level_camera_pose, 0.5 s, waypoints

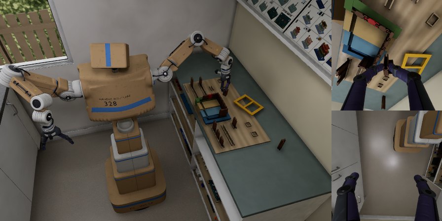R -595 1121 808, 0 100 0, 96 0 27, 126, tips 0 -74 146, 0 74 147. L 417 1204 1346, 12 99 -12, 69 1 73, 3, tips 0 9 145, 0 -11 146. Base. Camera 1390, 0 72 69, 100 1 0
R351780452500600500596500527126t500500500i500500500 L604801586512599488569501573003t500500500i500500500 B500500500

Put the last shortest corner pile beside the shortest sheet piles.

L595801592503599483597501525000t500481490i500528484
